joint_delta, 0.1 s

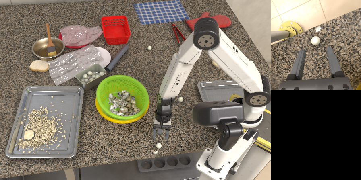R joints -26 41 129 63 22 24, 359 195 66, -17 29 -94, 86 50 0, 42. Camera 105 828 1134, 35 -55 -76, -82 -57 5

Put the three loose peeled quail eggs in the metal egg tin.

R492525493549491459497
